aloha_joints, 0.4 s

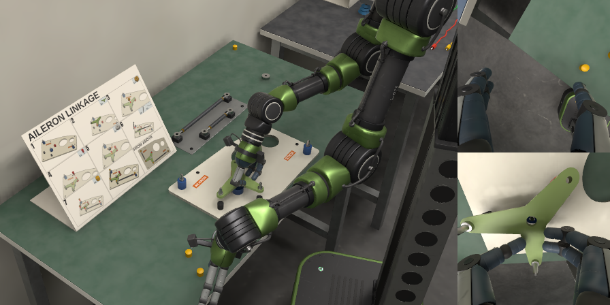R joints -47 10 77 18 -50 151, 411 165 62, 0 -1 -100, -36 -93 1, 23, tips 0 -19 127, 12 23 131, -12 20 131. L joints 53 10 85 30 -104 44, 413 564 108, 23 24 -94, 16 -97 -20, 126, tips 0 75 145, 12 -74 147, -12 -74 147. Torso joints 845. Base. Camera 196 1389 1270, 16 -73 -66, -97 -24 2
[0.926, 0.174, 1.479, 0.529, -1.824, 0.776, 1.00, 0.000, 0.075, 0.145, 0.012, -0.074, 0.147, -0.012, -0.074, 0.147, -0.814, 0.169, 1.344, 0.312, -0.879, 2.629, 0.19, 0.000, -0.019, 0.127, 0.012, 0.023, 0.131, -0.012, 0.020, 0.131, 0.845, 0.000, 0.000, 0.000]

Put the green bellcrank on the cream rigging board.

[0.926, 0.173, 1.479, 0.529, -1.824, 0.776, 1.00, 0.000, 0.075, 0.145, 0.012, -0.074, 0.147, -0.012, -0.074, 0.147, -0.815, 0.182, 1.261, 0.331, -0.813, 2.600, 0.07, 0.000, -0.003, 0.116, 0.012, 0.009, 0.125, -0.012, 0.007, 0.125, 0.845, 0.000, 0.000, 0.000]
